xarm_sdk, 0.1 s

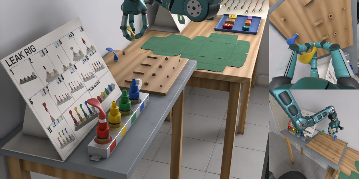R 442 -290 131, 0 0 -100, -32 95 -1, 10, tips 0 -10 151, 10 6 149, -17 10 152. Base. Camera 262 1167 605, 11 -90 -43, -99 -12 0
arm.set_servo_cartesian([441.7, -290.4, 130.7, -179.7, 0.1, -161.4])
arm.set_gripper_position(60)
arm.move_thumb(0.0, -9.8, 150.8)
arm.move_index(9.9, 5.7, 148.9)
arm.move_middle(-16.9, 9.7, 151.5)
base.move(0.0, 0.0, 0.0)

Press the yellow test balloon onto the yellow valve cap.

arm.set_servo_cartesian([427.2, -236.3, 130.4, -180.2, 0.0, -157.9])
arm.set_gripper_position(69)
arm.move_thumb(-1.0, 11.2, 137.8)
arm.move_index(-12.0, -8.4, 132.0)
arm.move_middle(13.2, -10.3, 128.6)
base.move(-0.1, 0.0, 0.0)
